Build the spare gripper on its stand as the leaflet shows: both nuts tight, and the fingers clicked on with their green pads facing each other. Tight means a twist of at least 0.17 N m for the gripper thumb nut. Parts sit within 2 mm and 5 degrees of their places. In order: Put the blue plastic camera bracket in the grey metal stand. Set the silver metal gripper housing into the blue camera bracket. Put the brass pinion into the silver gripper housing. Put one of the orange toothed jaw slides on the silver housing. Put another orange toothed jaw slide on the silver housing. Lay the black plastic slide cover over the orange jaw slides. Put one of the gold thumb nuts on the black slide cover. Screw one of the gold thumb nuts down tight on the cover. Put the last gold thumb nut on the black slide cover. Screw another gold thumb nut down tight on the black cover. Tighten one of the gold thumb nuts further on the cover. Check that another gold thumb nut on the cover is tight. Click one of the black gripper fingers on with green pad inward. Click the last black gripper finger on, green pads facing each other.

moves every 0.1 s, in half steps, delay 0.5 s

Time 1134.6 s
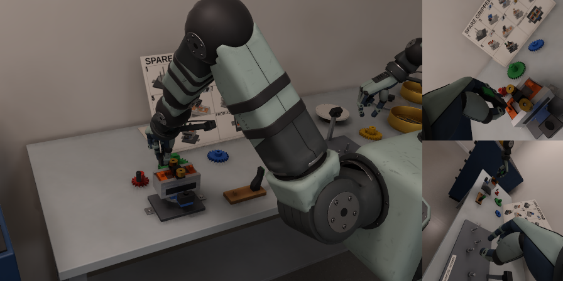C531 R619630513500600500400500496010t512523604i512556605m505537562r492534555e695572471 L483642463500600501543501410013t513476605i520450605m505450606r491464547e508544391

L499516497
L501510498
L501504498
L499502497
L499502497
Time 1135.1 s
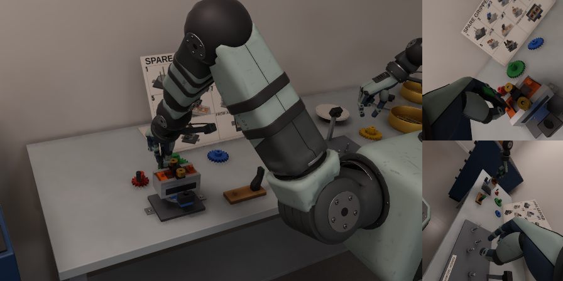C531 R620630513500600500400500496010t512523604i512556605m505537562r492534555e694572471 L482645463499600501543501410013t513476605i520450606m505450606r491463547e507545393

hold
L501502498
hold
L501502498
L499506497
